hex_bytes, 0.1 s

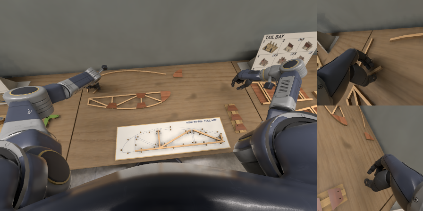R 461 570 416, 0 100 0, -71 0 70, 6, tips 15 32 124, 16 62 126, 6 44 75, -10 40 66, -21 39 60. L -445 693 497, -1 100 0, 85 1 -53, 21, tips 15 -28 125, 23 -65 126, 7 -65 126, -10 -40 66, -21 -39 59. Base. Head -6 63. Camera 717, 0 89 45, 100 0 0

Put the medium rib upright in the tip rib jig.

800800800800800800EF88008008008008008008008008008008008008008008007FA800820800800800C72800800800800800800800800800800800800800800800800800800800800
